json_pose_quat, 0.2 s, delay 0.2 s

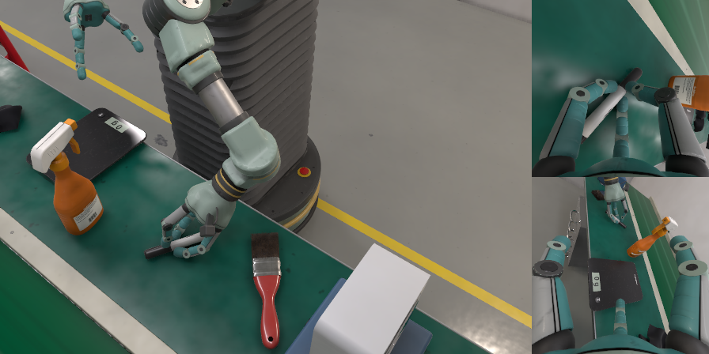R 431 -21 189, 45 79 -42, 89 -45 12, 142, tips 0 -82 147, 71 41 147, -71 41 147. L 612 341 16, 60 -35 -71, 62 -36 70, 17, tips 0 17 147, 15 -5 147, -15 -5 147. Camera 909 780 774, -53 -40 -75, -60 80 0
{"right": {"position": [0.431, -0.021, 0.189], "rotation": [0.238, -0.700, -0.468, -0.484], "gripper": 0.142, "thumb": [0.000, -0.082, 0.147], "index": [0.071, 0.041, 0.147], "middle": [-0.071, 0.041, 0.147]}, "left": {"position": [0.612, 0.341, 0.016], "rotation": [0.328, 0.802, 0.462, 0.187], "gripper": 0.017, "thumb": [0.000, 0.017, 0.147], "index": [0.015, -0.005, 0.147], "middle": [-0.015, -0.005, 0.147]}}

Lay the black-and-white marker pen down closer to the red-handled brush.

{"left": {"position": [0.612, 0.341, 0.030], "rotation": [0.327, 0.802, 0.464, 0.186], "gripper": 0.000, "thumb": [0.000, 0.009, 0.143], "index": [0.003, -0.001, 0.140], "middle": [-0.003, -0.002, 0.140]}}
